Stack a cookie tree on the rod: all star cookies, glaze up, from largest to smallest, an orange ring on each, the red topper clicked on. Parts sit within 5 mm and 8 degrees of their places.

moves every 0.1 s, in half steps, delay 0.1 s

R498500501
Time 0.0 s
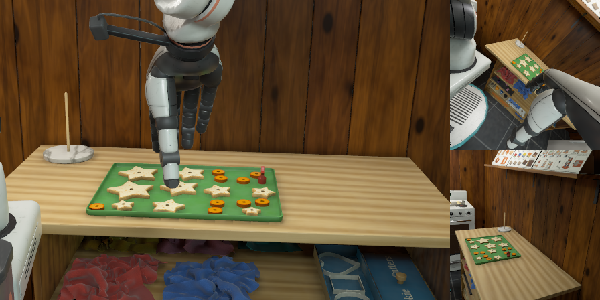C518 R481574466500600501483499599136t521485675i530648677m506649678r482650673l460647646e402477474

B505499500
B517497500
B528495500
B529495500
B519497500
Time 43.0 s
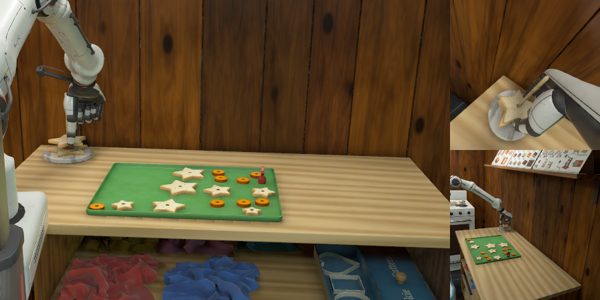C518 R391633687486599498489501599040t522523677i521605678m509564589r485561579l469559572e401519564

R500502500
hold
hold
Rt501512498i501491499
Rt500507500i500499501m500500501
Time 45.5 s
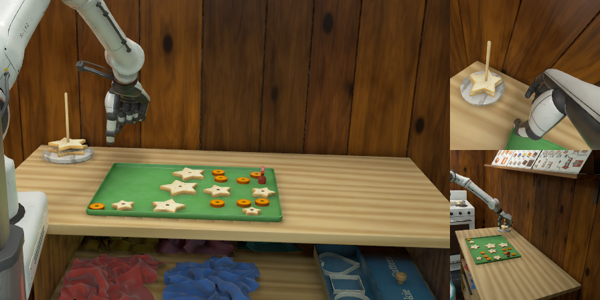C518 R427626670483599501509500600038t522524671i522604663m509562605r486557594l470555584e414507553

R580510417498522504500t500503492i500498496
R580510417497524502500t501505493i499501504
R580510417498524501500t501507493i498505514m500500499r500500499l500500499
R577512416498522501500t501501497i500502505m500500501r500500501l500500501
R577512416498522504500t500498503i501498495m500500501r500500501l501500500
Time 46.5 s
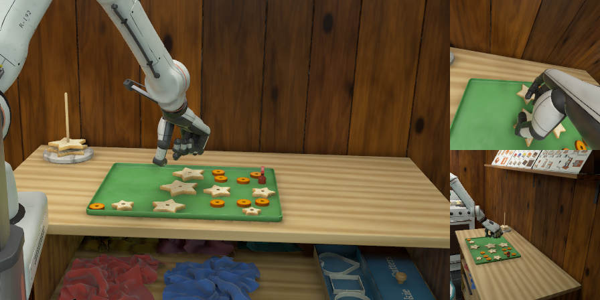C518 R470632627478597511551502586022t523536658i524596658m509561601r486557590l470556581e427495532

R576518417498522501500r500500503l500500503
R572518419499522503500
R567516430499520503500r500500502l500500502
R559516437500516500500
R553520445500514500500r500500501l500500501
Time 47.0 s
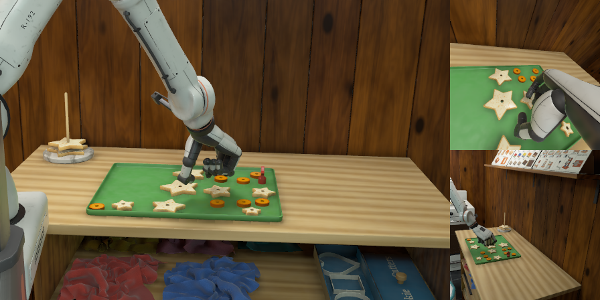C518 R490636607478596515567504574027t524533655i523601656m509562605r486557594l470556584e435495525

R549522450500512500500
R534520464500508500500
R522516479
R511510491
hold
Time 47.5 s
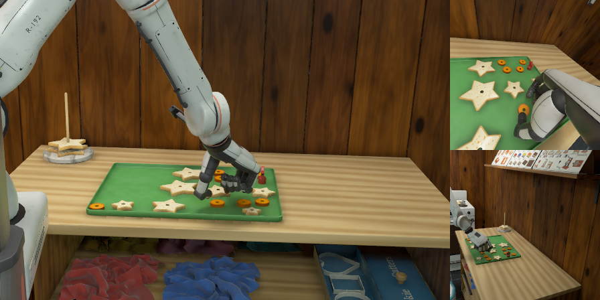C518 R500642597478596518572504569027t524533655i523601656m509562605r486557594l470555585e442497522

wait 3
R497498499
hold
R497498499
hold
R497498499
hold
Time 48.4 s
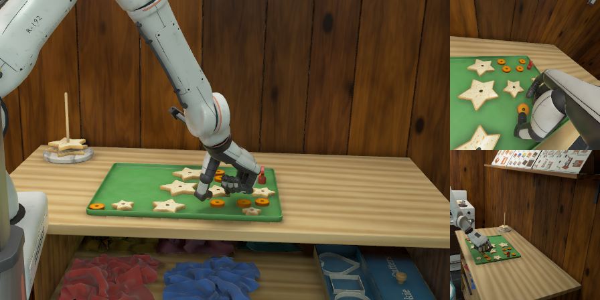C518 R500642597479596517572504569027t524533655i523601656m509562605r486557594l470556585e442498522

hold
R497510495
R496520493
R497524495
R499520498
R499512498
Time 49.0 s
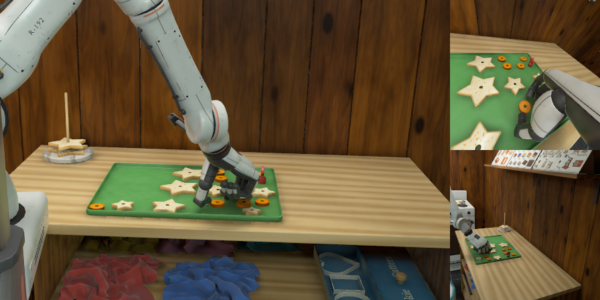C518 R500646596479596517572504569027t524533655i523601656m509562605r486557594l470556585e444499523

R499502498499500498500
hold
hold
Rt500505500i500498501
Rt501510500i501492501
Rt501513500i501489501
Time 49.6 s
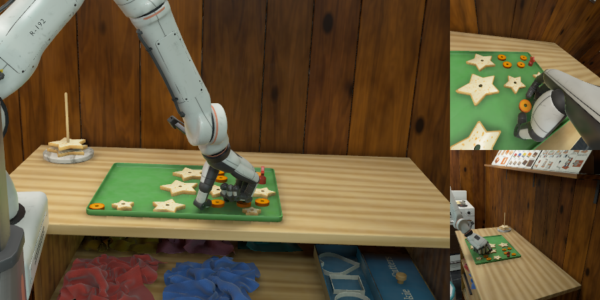C518 R500647596479596517572503569026t524534655i524600656m509562605r486557594l470556585e444500524

Ri501488500
Rt499495499i500499499
Rt499497498i500498498m500500498r500501498l501500498
Rt500499498m500500495r500500496l501500496
Rt501504499i501496499r500500496
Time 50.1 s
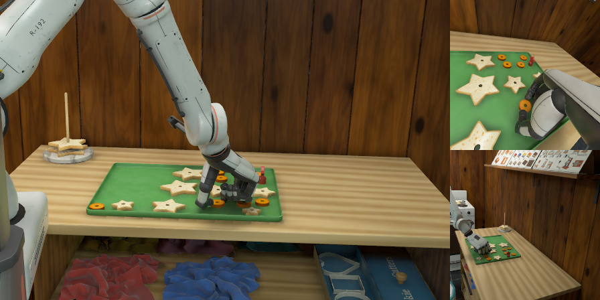C518 R500647596479596517572504569017t524539655i524592656m509562605r486557594l470556584e444500524

Rm500500495r500500496l500500496
Rt500505499m500500496r500501496l500501497
Rt500504499m500500496
R498494501r500501497l500501498
R497488499i500496499r499501498
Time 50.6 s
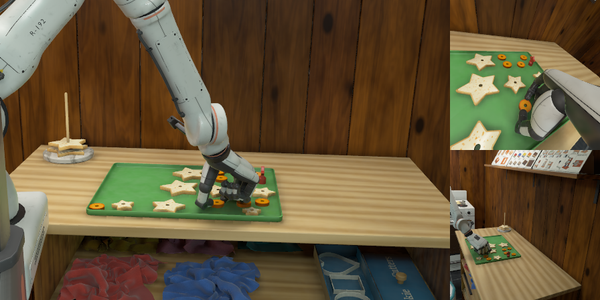C518 R500648596479596517572504569016t524540654i525591656m509562597r486558587l470556579e444500524

R497478499
R497468499t500504499i500496499m500500499r500501498l501501499
R493464504t500503499i500497499m500501498l501501498
R483464511500496500500r500501498
R467466526498492501500
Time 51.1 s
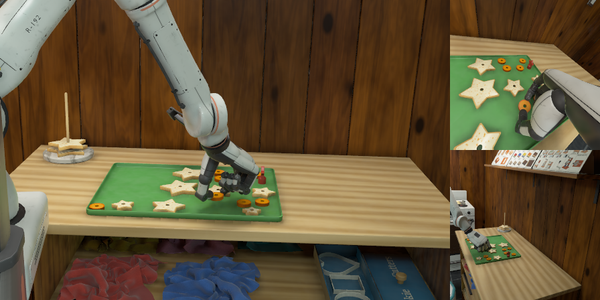C518 R499641596479596517572503569015t524540655i525590656m509563595r486559584l470558576e441497522

R449462539499488503500
R433460551499482503500
R422458561498480501500t501504499m500500499r500501499
R418460565498478501500t501505499i501496499m500500497r499501498l500501498
R419460563499478503500t501506498i501495498m500500497r499501497
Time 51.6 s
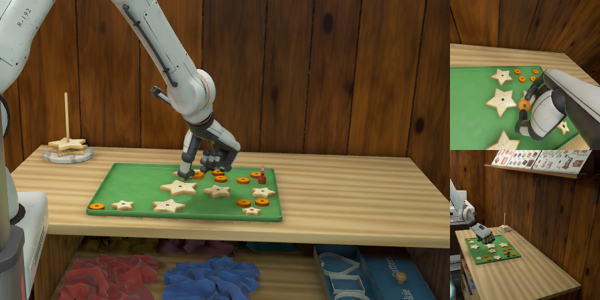C518 R485631608477596513563505578015t524540655i525590656m509563594r486559583l470558575e432492522

R419460563499480503500i501494498m500501497r499501497l500501498
R420462564499480503500t500507498
R418464565499478503500l500500499
R418462565501478502500i501493497m500500499r500501499
R420462564501480502500t500507497
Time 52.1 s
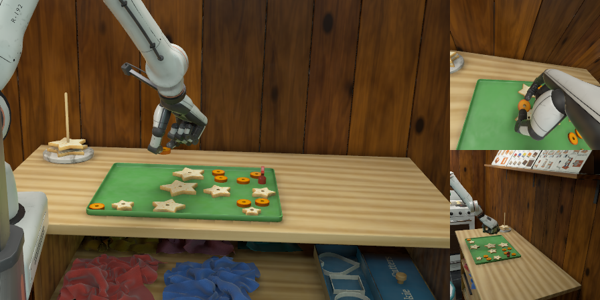C518 R463622625474596506546507588015t525541655i525591657m509564590r485560580l469559573e423490526

R418462565499480503500
R420464564498478501500i501493498
R418464565500478500500
R418464565501480502500t500506498i501494498
R418464565499480503500
